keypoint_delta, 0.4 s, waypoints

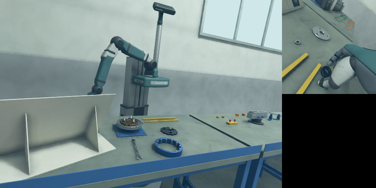R -379 388 943, 4 99 -14, -91 -2 -41, 29, tips 16 15 124, 15 75 125, 6 43 74. Base. Camera 404, 2 18 98, 100 -10 0

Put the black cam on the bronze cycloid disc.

R512501479467502549489503532t499502500i500500500m500500500 B500500500
